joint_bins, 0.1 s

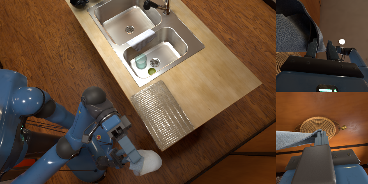R joints -52 92 50 -93 -90 -57, 607 105 1555, 77 -64 4, 3 9 100, 3. L joints -34 7 114 -118 -51 48, 542 95 1183, 68 38 63, -70 59 39, 32. Torso joints 603. Camera 651 130 2061, -15 30 -94, 97 22 -8

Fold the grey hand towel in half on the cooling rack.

128 128 128 128 128 128 1 128 128 128 128 128 128 0 128
